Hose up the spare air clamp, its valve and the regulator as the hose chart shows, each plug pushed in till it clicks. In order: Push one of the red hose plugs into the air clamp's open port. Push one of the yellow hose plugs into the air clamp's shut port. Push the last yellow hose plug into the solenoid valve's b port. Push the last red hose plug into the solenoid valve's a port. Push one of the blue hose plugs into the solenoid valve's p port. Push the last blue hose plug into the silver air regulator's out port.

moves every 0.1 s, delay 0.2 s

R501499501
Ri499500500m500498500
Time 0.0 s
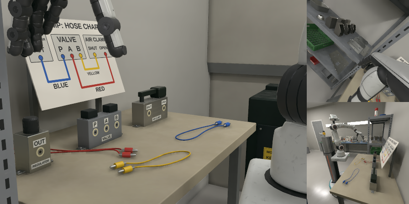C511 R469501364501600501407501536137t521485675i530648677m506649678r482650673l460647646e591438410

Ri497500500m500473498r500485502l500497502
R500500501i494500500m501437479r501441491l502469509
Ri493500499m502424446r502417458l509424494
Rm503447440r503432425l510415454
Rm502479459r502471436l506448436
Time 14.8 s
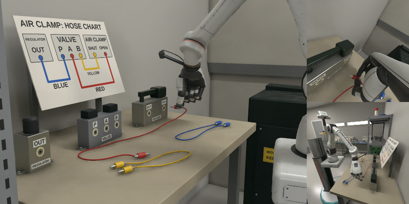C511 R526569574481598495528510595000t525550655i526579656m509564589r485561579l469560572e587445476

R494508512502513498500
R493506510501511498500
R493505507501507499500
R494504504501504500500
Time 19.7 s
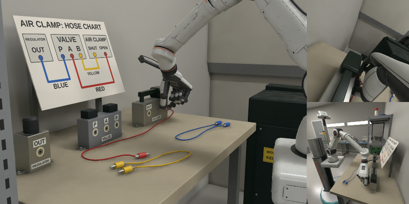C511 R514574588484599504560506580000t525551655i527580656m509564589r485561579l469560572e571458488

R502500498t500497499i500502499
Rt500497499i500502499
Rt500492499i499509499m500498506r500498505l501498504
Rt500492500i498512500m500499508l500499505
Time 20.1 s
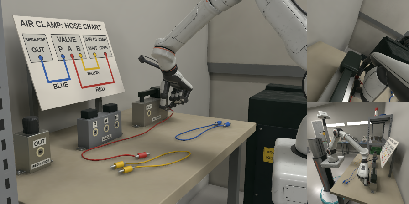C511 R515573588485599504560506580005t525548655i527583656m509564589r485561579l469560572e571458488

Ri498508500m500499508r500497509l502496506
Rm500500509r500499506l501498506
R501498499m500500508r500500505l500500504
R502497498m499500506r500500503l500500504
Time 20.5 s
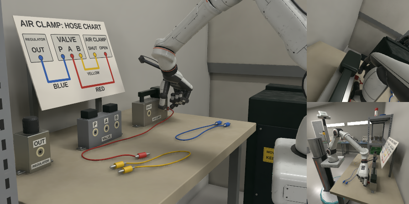C511 R515574588485599504560506580017t525540655i525594656m509562598r486558587l469556578e571458488

R503493497t500501500r500500503
R504487495500499500500
R502479489500496500500t499499500i499501501r500499502l501500502
R500474480499493501500
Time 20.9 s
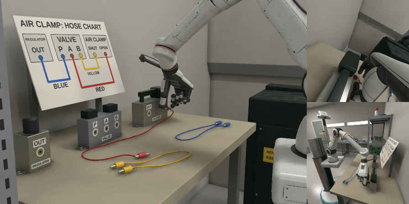C511 R516572587485599504560506580017t525540655i525594656m508562605r486558592l469556583e572457487

R496473469498490501500t499495500i499504500r500499501l501500501
R492476460497488501500
R488481454497486501500t500495500i500504500
R487485451497485501500t500496500i500503500
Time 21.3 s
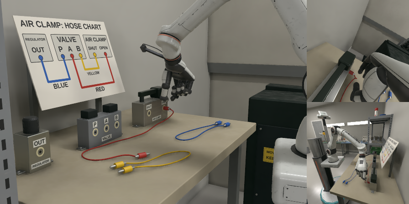C511 R515563579483599502552507585020t524538655i524596657m508562605r486557593l470556585e578450480

R485489449497485501500i500503500
R484492450497485501500t499496504i499504504
R483494451497485501500
R484495452497485501500t498496507i498504507
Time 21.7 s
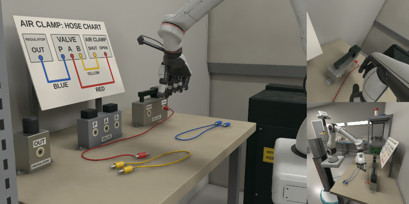C511 R509556558482598495533510594028t523532655i524601657m508562605r486557593l470556585e585443467

R484496452498484501500t498497507i499504508
R484496451499485500500t499497507i499503507
R483498450500485500500t498498504i500502505
R484500450500485500500t500497506i500502504
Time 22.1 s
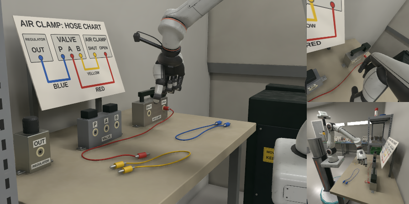C511 R501554534484598489508512599037t521527664i522607667m508562605r486557593l470556585e591439458

R484502450500485501500t500498504i500503505
R484502450501485501500t501497505
R484503450502485501500t501498504i500501503
R483504450503485502500
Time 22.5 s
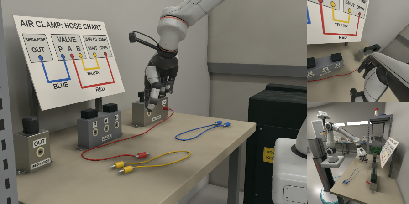C511 R494554512487598489486510599042t521524671i521611673m508562605r486557593l470556585e596438452

R483506450503485502500t502499503i500501503
R483508450504485502500t502498502
R484511450504485503500i500501502
R484515450504485503500t498499501
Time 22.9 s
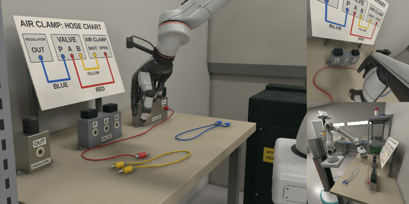C511 R488556493487599491467504594045t522521675i521612676m508562605r486557593l470556585e599437448

R484518454503486504500
R486520462503487504500
R489521472502489503500
R492520483501492502500
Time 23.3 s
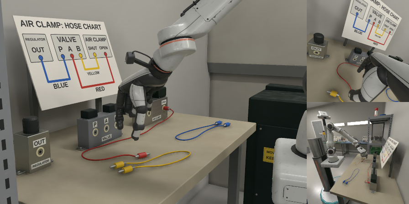C511 R480563470484599497446494584047t521519677i521613678m508562605r486557593l470556585e596438446

R496516491500495501500
R498511496
R499505499499499501500
hold
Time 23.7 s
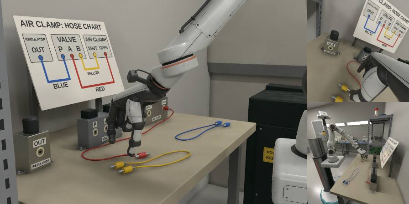C511 R477570463483599497438491578047t521519677i521613678m508562605r486557593l470556585e589439445

hold
hold
hold
hold
R501500501
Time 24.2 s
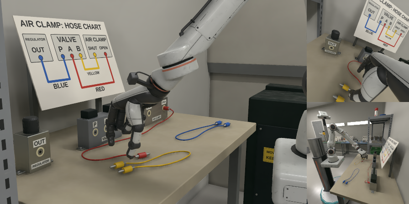C511 R477571463482598497437491577047t521520677i521613678m508562605r486557593l470556585e588439445

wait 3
R502500502497500505500
R503502503494500510500
R502505500494500509500
R495507494
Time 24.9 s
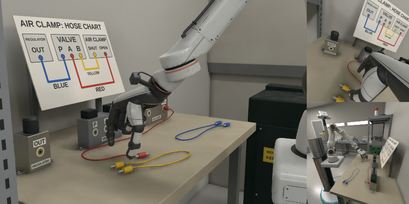C511 R477572464478597494438491578047t521520677i521613678m508562605r486557593l470556585e588439445

R490509491499500501500
R491511493
R495509497
R498506501
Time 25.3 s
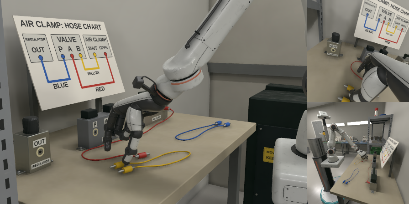C511 R474575461473596490438491578047t521520677i521613678m508562605r486557593l470556585e585440446

R497503505
R495502509
R492501512t500502500
R492501512
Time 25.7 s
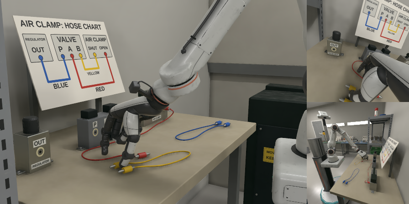C511 R473578461473596489438491578048t522518677i521613678m508562605r486557593l470556585e581441446

R496500508500500500500t500505495i500494490
R504499502499500499500t500510487i502489479
R509497496498500498500t500510482i502490481
R512496494497500498500t499503491i502491490
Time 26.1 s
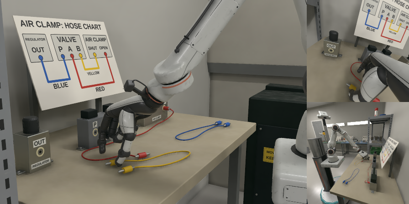C511 R470578465474596488438493578041t522522674i521607671m508562605r486557593l470556585e579442447

R512496494496500497500t500504491i501490498
R510497496496500497500t502508494i501494499
R506498498t502512495i500495500
R503499499
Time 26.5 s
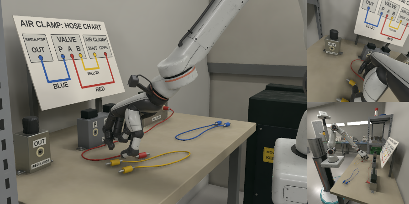C511 R474577462477596483438499578026t523531658i524594657m508562605r486557593l470556585e583441447

Rt499496502i500498499
Rt500498500i500499500
Rt500498499i500499500
R500502500t501506497i501495498m500500499r500500499l500500498
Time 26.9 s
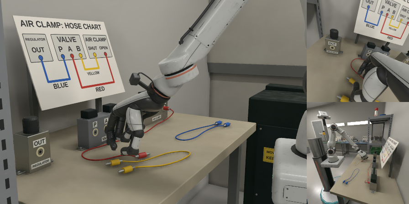C511 R476576462478596482438500578019t523537656i524592656m508562605r486557593l470556585e585440447

R499508498500501500500t500503499i500499499m500500501r500500501l500499500
R498512497t501505499i501496499m500500499r500500499l500500499
R497514496t500501501i499501501m500500501r500500501l500500501
R498513497t500503501i500496501
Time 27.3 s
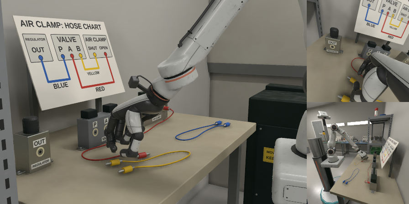C511 R475578462478596482438500579014t524541654i525590655m508562604r486557593l470556584e583441447

R499510498t500503501i500496501
R500506500t500504500i501495500
R501503500t500504500i501494500
R501501500i500494500
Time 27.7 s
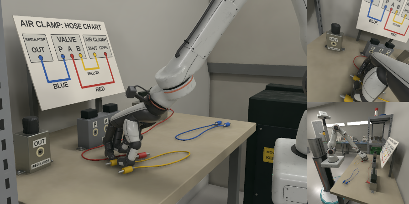C511 R474584460478596482438500579010t524544655i525588657m509561605r486557594l469556585e577443447

Rt500503500i500495500
Rt500498500i500499499
Rt501505497i502493496m500501499r500500498l501500498
Rt502512495i503486493m500500496r500500496l501501496
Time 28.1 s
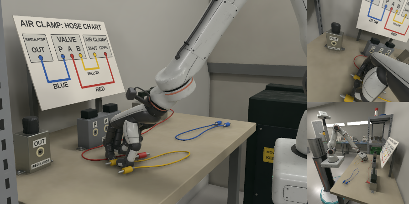C511 R474585460478596483438500579003t524548655i525582657m509561605r486557594l469556585e577443447

Rt502517493i503483491m500500495r500500496
Rt501515494i502486493m500500495r500500496l501501496
Rt501511496i501490495m500500496r500500496l501501497
R501499501t501507498i501493497m500500496r500501496l501501497
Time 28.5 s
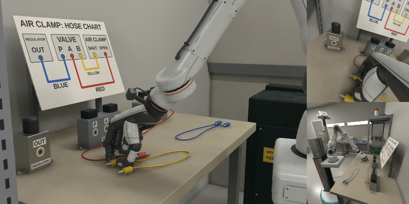C511 R474585460478596483438500579000t525549654i527579656m509562601r486557590l470556581e576443447

R501497501t502510496i502491495m500500496r500501496l500501497
R501493500t502509497i502491496m500500496r500501496l500501497
R501487500t501507497i501493496m500500496r500501496l500501497
R502483501500501500500m500500496r500501496l500501497
